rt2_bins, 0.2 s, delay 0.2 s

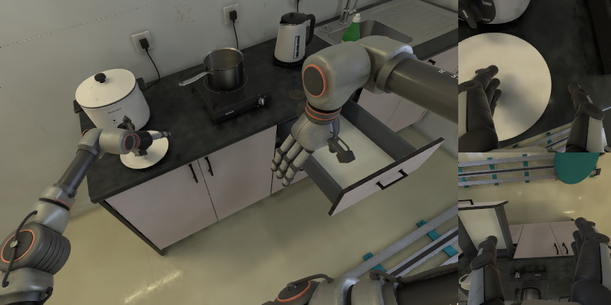R 323 -441 1137, 0 0 -100, 0 100 0, 126, tips 0 -75 145, 23 74 147, 0 74 147, -23 74 147. L 808 -112 905, 54 -34 -77, -20 -94 28, 119, tips 0 70 145, 23 -67 147, 0 -67 147, -23 -67 147. Base. Camera 93 -172 1605, 58 -20 -79, -44 -89 -9

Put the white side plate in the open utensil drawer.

0 128 128 128 128 128 128 0 128 128 128 128 128 128 128 128 128 128 128 128 128 128 127 128 128 128 14 128 128 128 128 128 128 128 128 128 128 128 128 128 128 128
